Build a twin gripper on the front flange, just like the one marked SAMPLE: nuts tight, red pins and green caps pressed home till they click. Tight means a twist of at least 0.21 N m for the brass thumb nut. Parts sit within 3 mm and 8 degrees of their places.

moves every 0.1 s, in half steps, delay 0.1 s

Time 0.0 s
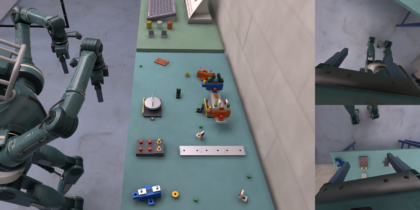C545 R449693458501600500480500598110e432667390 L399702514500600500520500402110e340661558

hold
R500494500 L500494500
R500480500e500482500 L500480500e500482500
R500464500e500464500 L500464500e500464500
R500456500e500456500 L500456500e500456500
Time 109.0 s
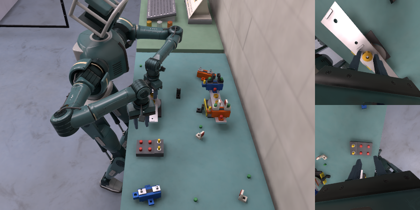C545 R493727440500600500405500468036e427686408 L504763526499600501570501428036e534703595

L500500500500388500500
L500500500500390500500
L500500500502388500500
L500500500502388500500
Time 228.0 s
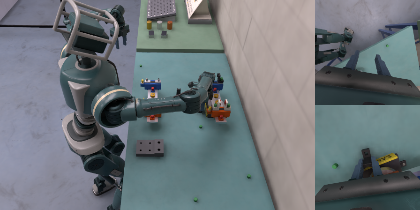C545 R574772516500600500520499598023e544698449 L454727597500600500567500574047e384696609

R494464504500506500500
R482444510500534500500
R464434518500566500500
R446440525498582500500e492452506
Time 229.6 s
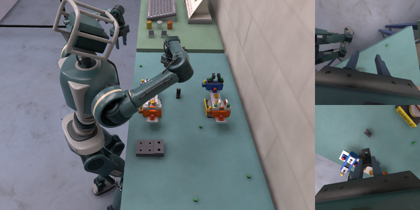C545 R525734538501600500570500428023e531665465 L454727597500600500567500574047e384696609

R430466533500588500500
R442498527500572500500
R462528518500550500500
R480540510500528500500
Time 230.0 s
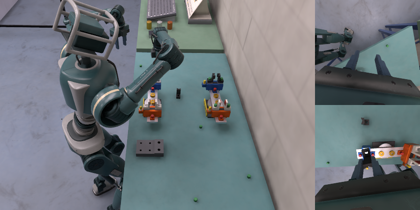C545 R510728545501600500514500401023e522657473 L454727597500600500567500574047e384696609

R494534502
R500520500
hold
R500500500
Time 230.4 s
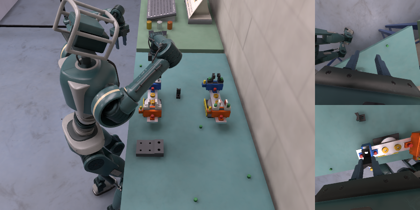C545 R508735546501600500501500400023e521658476 L454727597500600500567500574047e384696609

hold
R500500500
R498504500
R498506498
hold
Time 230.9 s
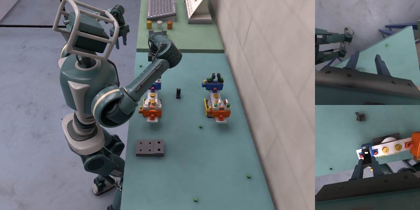C545 R507736546501600500502500400023e521659476 L454727597500600500567500574047e384696609

hold
hold
R500506500
R500510500500502500500
R500512500
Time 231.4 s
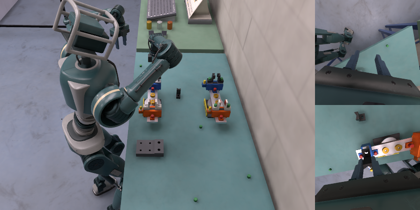C545 R507737546501600500501500400023e521659476 L454727597500600500567500574047e384696609

R500512500
R498510500
R498508500
R500508500
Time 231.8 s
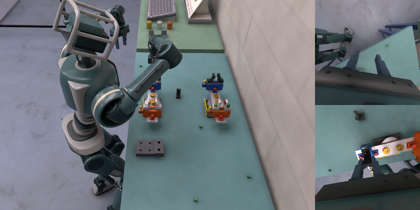C545 R507739546501600500501500400023e521660477 L454727597500600500567500574047e384696609

R500508500
hold
hold
hold
R500504500
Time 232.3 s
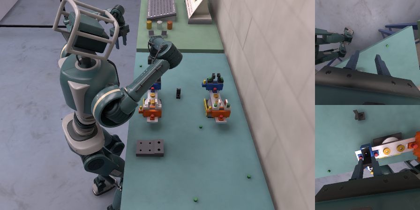C545 R507741546501600500501500400023e521660477 L454727597500600500567500574047e384696609

R500510500
R500512500
R500510500
R500506500
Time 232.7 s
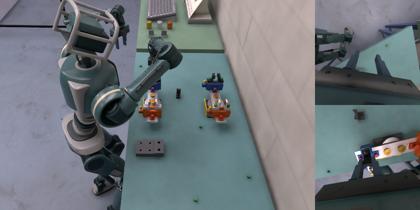C545 R507743546501600500501500400023e522661478 L454727597500600500567500574047e384696609

hold
hold
R500502500500500500514
R500502500500500500509
hold
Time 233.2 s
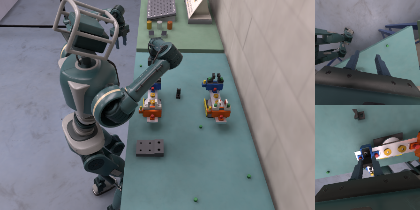C545 R507743546501600500501500400030e522661478 L454727597500600500567500574047e384696609

hold
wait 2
R500486500500500500514
R502470500
R504448500502496500500
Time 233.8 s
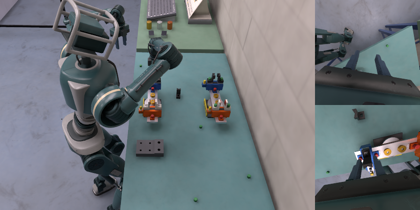C545 R507742546501600500501500400037e522661477 L454727597500600500567500574047e384696609

R512438500500486500500
R536468502500458500500
R560508505500432502500
R570538505500422502500
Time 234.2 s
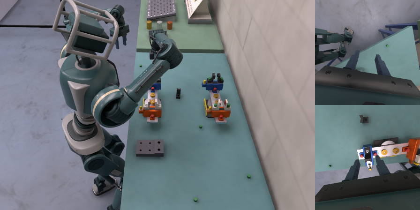C545 R511732546501600501517500401046e523659474 L453727597500600500567500574047e384695609

R570548505500420500500
R566552503500418498500e524550502
R566552503500418498500e520548502
R568552505502418498500e520552502
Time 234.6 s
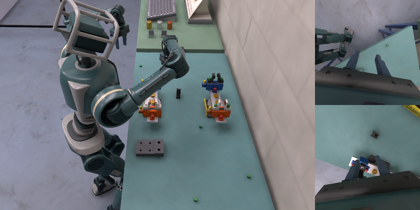C545 R526741547500600500570500429046e530671474 L454727597500600500567500574047e384696609

R564552505502418500500e518554504
R550558502500428500500e512550506
R534562502500444498500
R516552502500468498500
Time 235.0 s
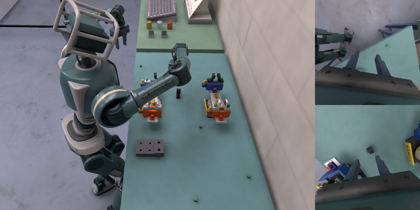C545 R540753548500600500598500480046e533683475 L454727597500600500567500574047e384696609

R506534500
R500518500502498500500
hold
hold
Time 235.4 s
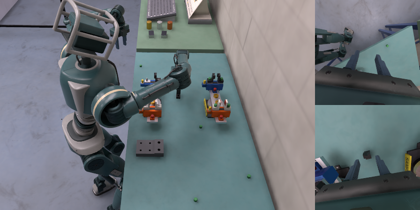C545 R542762548500600500600500495046e534688476 L454727597500600500567500574047e384696609

hold
R500514500
R500530500
R498542500
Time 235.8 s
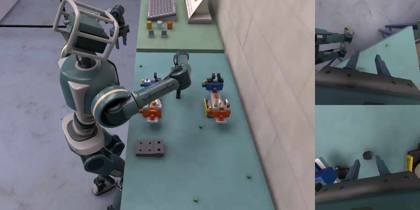C545 R542764548500600501600500494046e534689476 L454727597500600500567500574047e384696609

R498544500
R500542500
R502534500
R500520500
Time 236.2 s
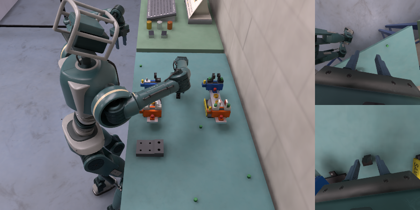C545 R542773549500600501600500494046e534694477 L454727597500600500567500574047e384696609

hold
hold
R500498500500500500460
R500498500500500500460
R500500500500500500460
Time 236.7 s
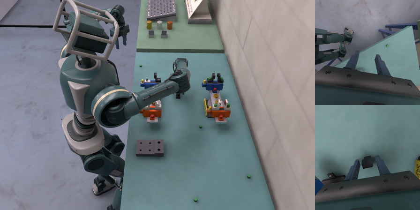C545 R542775549500600501600500494043e534695478 L454727597500600500567500574047e384696609

R500500498500500500466
hold
R500500500
hold
